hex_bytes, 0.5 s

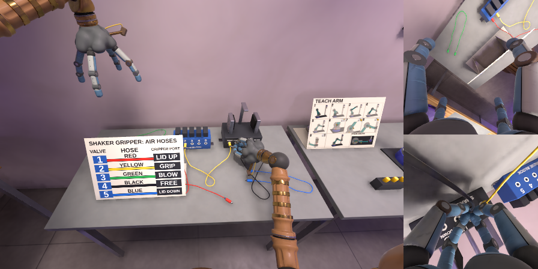R 212 724 655, -41 49 77, -39 -86 34, 7, tips 0 -18 178, 15 5 176, 0 8 173, -10 -3 174. L -361 304 633, 0 100 0, 100 0 4, 195, tips 0 110 179, 110 0 179, 0 -110 179, -110 0 179. Base. Camera 781, 0 70 72, 100 0 0

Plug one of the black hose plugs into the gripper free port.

7CC8208428037F5806FFF800800800800800800800800800800800800800800800800800800000800800800800800800800800800800800800800800800
